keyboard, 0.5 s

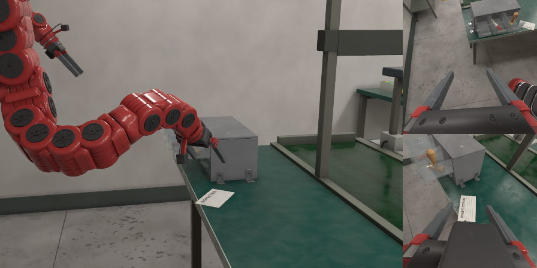R 19 356 1155, 32 67 67, 90 0 -43, 80. L -478 177 1686, 63 77 6, 9 1 -100, 80. Camera 1265, 0 24 97, 100 0 0

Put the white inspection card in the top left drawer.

R> a1 f45 L> f46
